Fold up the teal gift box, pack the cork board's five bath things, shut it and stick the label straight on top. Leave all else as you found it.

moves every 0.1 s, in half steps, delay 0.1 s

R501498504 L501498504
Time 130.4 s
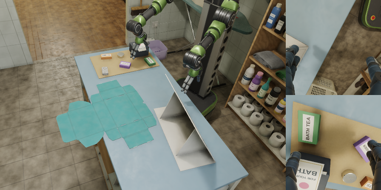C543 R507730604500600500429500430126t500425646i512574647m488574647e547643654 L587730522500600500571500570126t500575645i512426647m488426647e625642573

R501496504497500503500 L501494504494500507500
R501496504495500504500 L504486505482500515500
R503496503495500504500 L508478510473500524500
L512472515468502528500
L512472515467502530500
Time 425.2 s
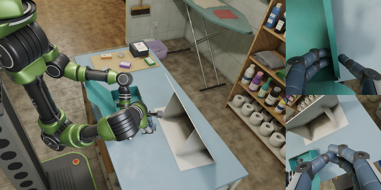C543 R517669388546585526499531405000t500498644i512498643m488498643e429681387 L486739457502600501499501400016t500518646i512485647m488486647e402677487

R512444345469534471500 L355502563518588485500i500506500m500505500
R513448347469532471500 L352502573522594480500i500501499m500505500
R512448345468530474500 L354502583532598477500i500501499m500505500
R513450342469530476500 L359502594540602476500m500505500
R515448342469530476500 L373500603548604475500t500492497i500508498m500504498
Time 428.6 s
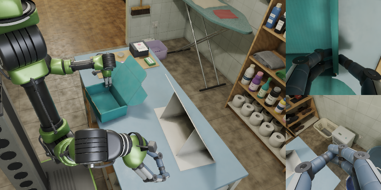C543 R522650331572564474466500406000t500498644i512498643m488498643e436678372 L457738525500600500460500592003t500515644i512493645m488496644e379682494

L531506514500510496500
L552506523502516493500
L563504525501518491500
L561506523501516491500
L550506519501514491500
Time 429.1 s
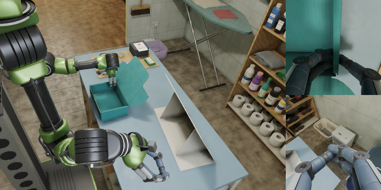C543 R522650331572564474466500406000t500498644i512498643m488498643e436678371 L465739528504600500468501595003t500515644i512493645m488496644e383681495

L530506512
Lt500479490i500514493m500517491
Lt500493497i500505498m500506497
Lt500501500i500499500m500499500
Lt500502500i500498500m500498500
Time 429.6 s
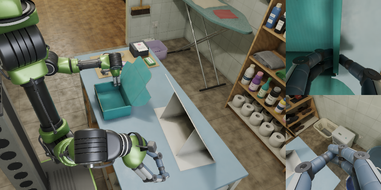C543 R521650331572564474466500406000t500498644i512498643m488498643e436678372 L471740530507600500473502596005t500516644i512493645m488495644e387681496

Lt500503500i500497500m500497500
Lt500503500i500496500m500496500
Lt500514501i500482501m500480501
Li500482501m500480502
Lt500509501
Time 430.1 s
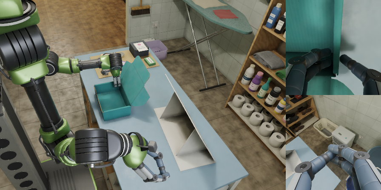C543 R522650331572564474466500406000t500498644i512498643m488498643e436678371 L471740530507600500473502596023t500524645i512483646m488484645e387681496

Lt500501500
L498494501t500499500
L492466497
L484432491
L471402488
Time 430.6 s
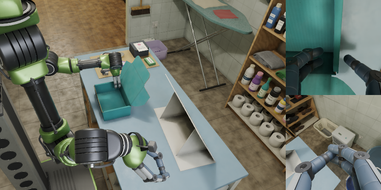C543 R522650331572564474466500406000t500498644i512498643m488498643e436678371 L471738529507600500473501596040t500529645i512472646m488473646e387681496

L458392486
L438400494500490504500
L422420505501480508500
L435450510501480508500
hold
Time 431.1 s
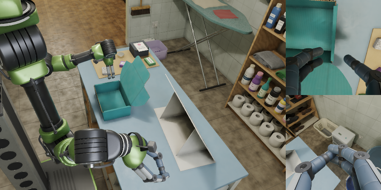C543 R522650331572564474466500406000t500498644i512498643m488498643e436678372 L460718528505600501467500594040t500529645i512472646m488473646e381681494

hold
L494498502501498502500
hold
hold
hold
